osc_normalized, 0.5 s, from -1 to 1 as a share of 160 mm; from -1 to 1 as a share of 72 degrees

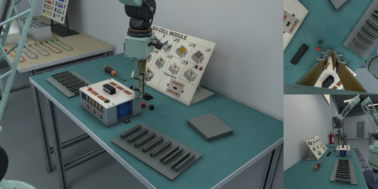R 194 -645 115, 1 0 -100, -56 83 0, 11. Camera -680 3 668, 71 -53 -46, -60 -80 0

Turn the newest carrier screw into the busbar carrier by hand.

[0.139, 0.083, -0.001, 0.000, 0.000, -0.001, 0.87]
